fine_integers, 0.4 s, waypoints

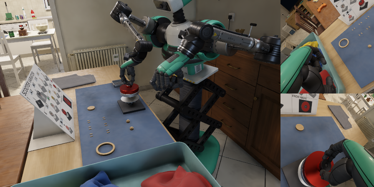R 428 6 156, 0 -1 -100, 30 -95 1, 24, tips 14 27 124, 24 65 125, 6 67 125, -10 43 56, -22 42 51. L 489 399 260, 0 0 -100, -94 34 0, 20, tips 17 -22 106, 17 -71 108, 6 -44 74, -10 -40 66, -21 -39 59. Base. Camera 913 922 572, -47 -78 -43, -84 54 -6
42835,563,15566,30987,4819,-36,2431,1436,2691,12373,2405,6512,12500,644,6732,12517,-972,4328,5574,-2193,4212,5082,48859,39895,26008,-18036,25719,14,1994,1677,-2241,10615,1697,-7104,10789,641,-4365,7395,-964,-3991,6609,-2144,-3926,5936,0,0,0

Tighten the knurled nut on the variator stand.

42824,570,15578,30181,8636,-38,2647,1449,2559,12398,2411,6636,12503,647,6867,12544,-1020,4274,5597,-2164,4263,5075,48860,39935,25987,-18040,25721,12,1995,1672,-2232,10614,1699,-7109,10785,642,-4326,7342,-964,-3991,6615,-2127,-3935,5938,3,3,0
